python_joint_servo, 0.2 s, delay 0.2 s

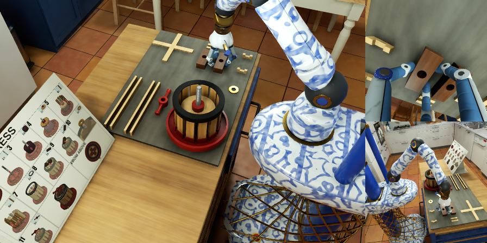R joints 4 41 -39 108 37 44 -65, 429 -252 30, 1 0 -100, 100 1 1, 45, tips 0 -34 147, 22 14 147, -26 15 147. Torso joints 595. Base. Camera 205 748 938, 22 -58 -79, -94 -35 0
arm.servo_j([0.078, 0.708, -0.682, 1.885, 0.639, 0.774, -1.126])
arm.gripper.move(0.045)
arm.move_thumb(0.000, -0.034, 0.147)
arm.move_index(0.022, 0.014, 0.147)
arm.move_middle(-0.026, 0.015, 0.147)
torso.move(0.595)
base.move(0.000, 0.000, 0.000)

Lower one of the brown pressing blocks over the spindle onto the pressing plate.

arm.servo_j([0.060, 0.677, -0.703, 1.884, 0.610, 0.803, -1.107])
arm.gripper.move(0.015)
arm.move_thumb(0.000, -0.014, 0.140)
arm.move_index(0.007, 0.000, 0.138)
arm.move_middle(-0.010, 0.003, 0.140)
